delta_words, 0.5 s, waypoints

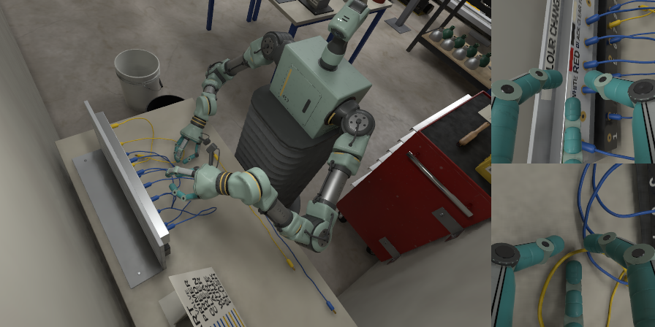R -64 999 639, -33 63 -70, -92 -38 9, 24, tips 0 -19 145, 18 11 147, -17 11 146. L -54 722 395, -82 50 27, 47 32 83, 27, tips 0 22 146, 19 -10 147, -18 -11 147. Base. Camera 1018, 17 83 54, 98 -20 0

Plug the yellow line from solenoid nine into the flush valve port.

R left 1 down 6 near 1 tipaway 0 close 10t500505501i495497500m505497500 L left 1 down 1 tipaway 0 open 1t500500500i500500500m500500500 B500500500
